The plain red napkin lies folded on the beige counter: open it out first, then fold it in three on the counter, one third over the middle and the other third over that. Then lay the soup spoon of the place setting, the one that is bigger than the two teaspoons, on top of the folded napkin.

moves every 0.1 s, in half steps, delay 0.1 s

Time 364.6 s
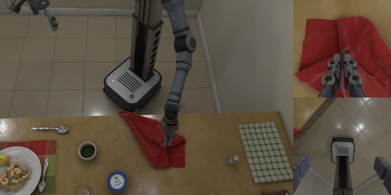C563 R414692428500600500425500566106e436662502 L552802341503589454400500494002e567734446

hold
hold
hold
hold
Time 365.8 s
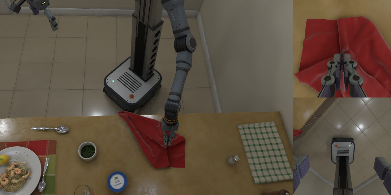C563 R414692428500600500425500566106e436662502 L552802341503589454400500494003e567734446

hold
hold
hold
hold
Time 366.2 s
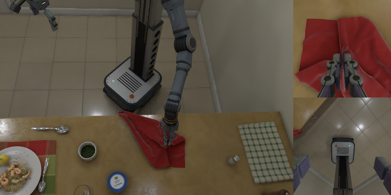C563 R414692428500600500425500566106e436662502 L552802341503589454400500494003e567734446

hold
hold
hold
L501494504500500502500
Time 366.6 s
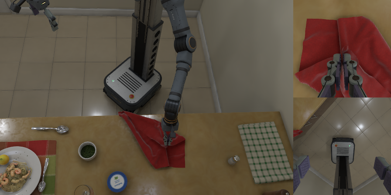C563 R414692428500600500425500566106e436662502 L552802341503589454400500494003e567734446

L501490504503502506500
L503486506507504513500
L503480506510504518500
L506476509512506522500
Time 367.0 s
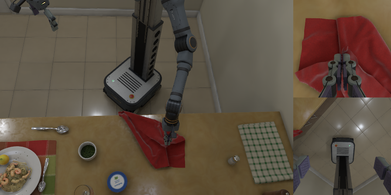C563 R414692428500600500425500566106e436662502 L552801341499590455400496495003e567733446

L506472511515506526500
L509472515517506527500
L510472518518506529500
L512472522518508531500
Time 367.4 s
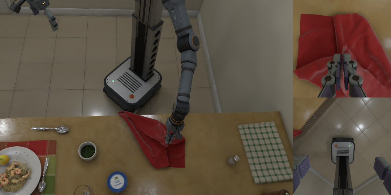C563 R414692428500600500425500566106e436662502 L553798342486592463401484497002e569729444

L515472524518508531500
L515474526518508531500
L518476529518506531500
L518478531516506530500
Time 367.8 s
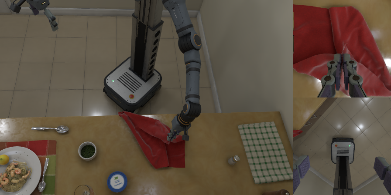C563 R414692428500600500425500566106e436662502 L555795345470592473405469498002e570725441

L519478533516506530500
L521478537516508528500
L524480540517506525500e454446452
L526482552516506521500e478464472
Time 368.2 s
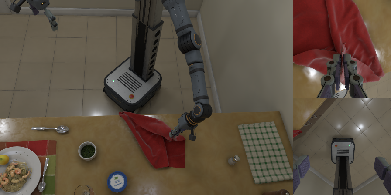C563 R414692428500600500425500566106e436662502 L559792349456588482411455498003e568721438

L531484563518506519500e514486499
L535484575517506515500e548508527
L542484580515506513500
L542486581513506514500
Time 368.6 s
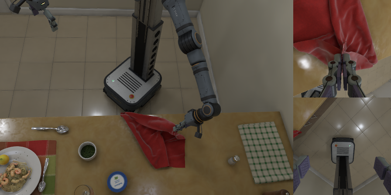C563 R413692428500600500425500566106e436662502 L564790357447584490415447496003e568717436

L540490582511504514500
L538498578507502513500
L535506575504502511500
L534516573502502512500
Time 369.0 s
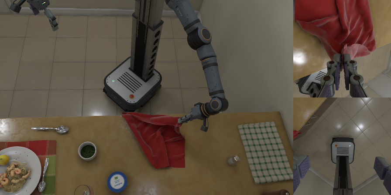C563 R414692428500600500425500566106e436662502 L570790367442581495419442495004e579718444

L534522573502500510500
L534526571500500510500
L534528569500500510500
L533532567500500510500
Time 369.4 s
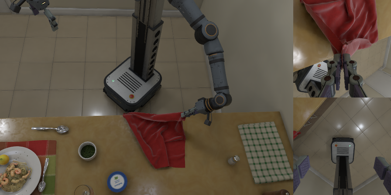C563 R414692428500600500425500566106e436662502 L576794377437578496422437495003e588716450

L531534565500500510500
L531538563500500510500
L528542562500500510500
L525542554500500510500
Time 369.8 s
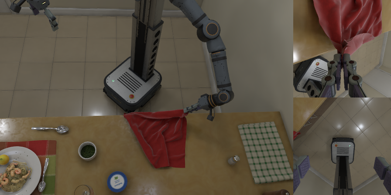C563 R414692428500600500425500566106e436662502 L581799386433574496426433495003e591717454

L521538547500500508500
L515532538499500506500
L510524531
L504514522
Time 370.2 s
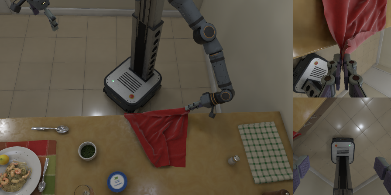C563 R414692428500600500425500566106e436662502 L584806392430571496429430495002e588723455

hold
hold
hold
hold
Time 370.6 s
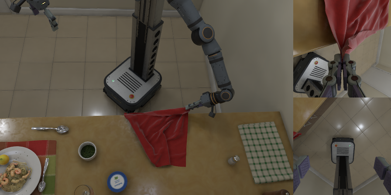C563 R414692428500600500425500566106e436662502 L585807393429571496429429495003e587725455

hold
hold
hold
L495496507
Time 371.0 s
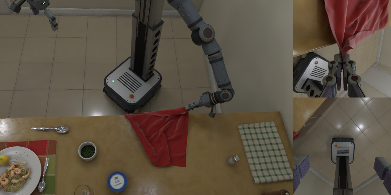C563 R414692428500600500425500566106e436662502 L585807393430571496429429495003e587725455

hold
L495494507
L497494507
hold
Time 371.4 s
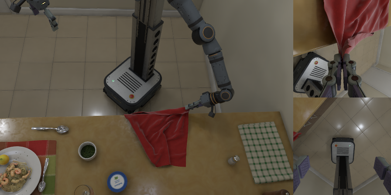C563 R414692428500600500425500566106e436662502 L585807394430571496429429495003e587725455

hold
hold
hold
hold
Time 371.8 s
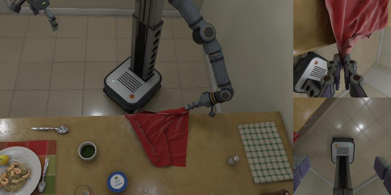C563 R414692428500600500425500566106e436662502 L585807394430571496429430495004e588724456

hold
hold
hold
hold
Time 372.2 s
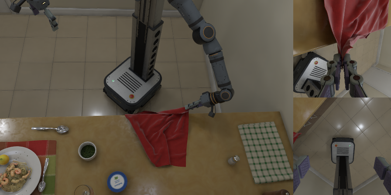C563 R414692428500600500425500566106e436662502 L584807394430571496429429495004e588724456

hold
hold
hold
hold
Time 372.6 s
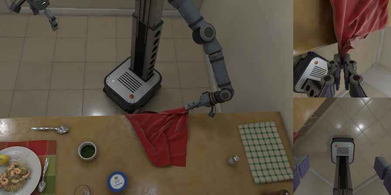C563 R414692428500600500425500566106e436662502 L584807394430571496429429495004e588724456

hold
hold
hold
hold
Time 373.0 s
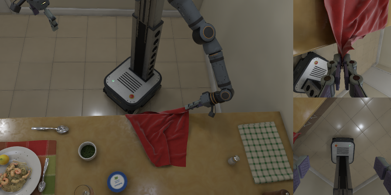C563 R414692428500600500425500566106e436662502 L584807394430571496429429495003e588724456

hold
hold
hold
hold
